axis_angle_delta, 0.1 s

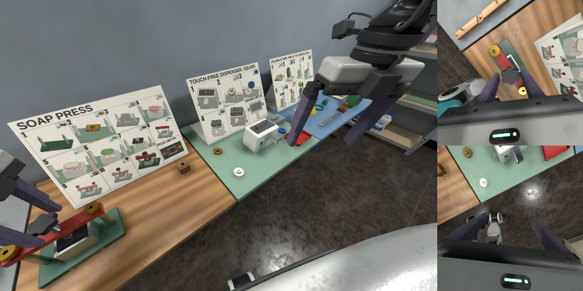R 321 -330 1047, 0 0 -100, -28 -96 0, 128. L 366 301 934, 1 0 -100, 100 -9 1, 59. Base. Camera 148 -25 1277, 68 -22 -70, -30 -95 0

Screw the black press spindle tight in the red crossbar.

right position: 0.0 0.0 0.0
left position: 0.0 0.0 0.0; rotation: 0.20 0.93 -0.30 0.1; gripper: 1.9
base: 0.0 0.0 0.0
